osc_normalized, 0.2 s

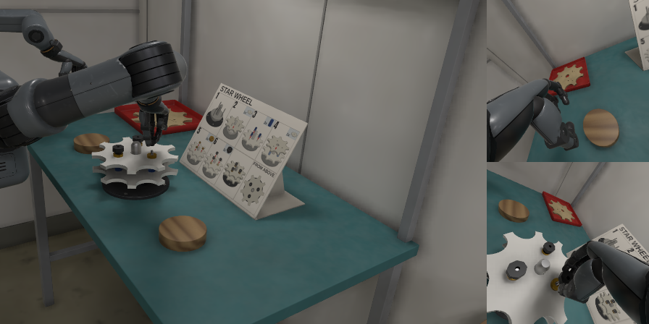R 489 -65 1024, 0 -1 -100, 81 59 -1, 24, tips 16 26 124, 25 66 125, 6 67 125, -14 43 56. L 464 339 1069, 4 -13 -99, -97 -25 -1, 21, tips 17 -21 107, 26 -72 109, 6 -44 75, -13 -41 66. Base. Camera -215 -1130 1539, 65 64 -41, 72 -68 9

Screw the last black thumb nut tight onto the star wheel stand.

[-0.001, -0.008, -0.020, -0.003, -0.003, 0.002, 0.81, 0.000, 0.000, 0.000, 0.000, 0.000, 0.000, 0.000, 0.000, 0.000, 0.000, 0.000, 0.000, 0.000, 0.000, 0.000, 0.000, 0.000, 0.000, 0.56, 0.000, 0.000, 0.000, 0.000, 0.000, 0.000, 0.000, 0.000, 0.000, 0.000, 0.000, 0.000, 0.000, 0.000, 0.000]
